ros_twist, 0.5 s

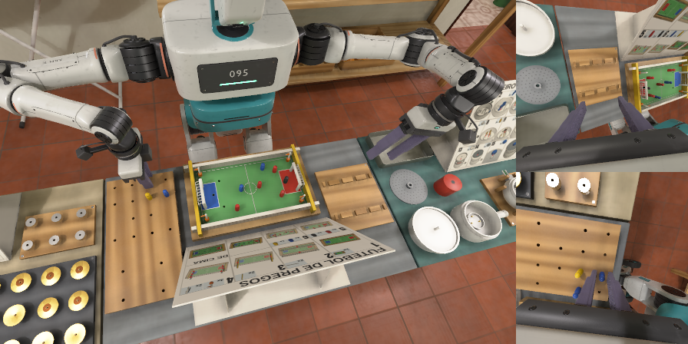R 282 -295 18, 1 0 -100, -100 0 -1, 25. L 390 363 139, 0 -34 -94, 0 -94 34, 76. Base. Camera 672 -116 747, -43 18 -89, 23 97 8

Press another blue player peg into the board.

right_twist: {linear: {x: 0.001, y: -0.001, z: 0.009}, angular: {x: 0.00, y: 0.00, z: 0.00}}
right_gripper: {position: 0.000}
left_twist: {linear: {x: 0.000, y: 0.000, z: 0.000}, angular: {x: 0.00, y: 0.00, z: 0.00}}
left_gripper: {position: 0.076}
cmd_vel: {linear: {x: 0.000, y: 0.000}, angular: {z: 0.000}}
